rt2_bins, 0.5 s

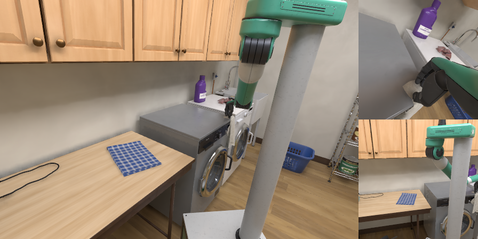R -197 -727 871, 4 -2 -100, 0 -100 2, 26, tips 21 34 153, 30 81 154, 6 81 154. Camera 517 780 1393, -17 -92 -35, -99 15 8

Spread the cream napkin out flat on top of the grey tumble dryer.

0 128 128 128 128 128 128 193 128 128 128 128 128 128 127 128 129
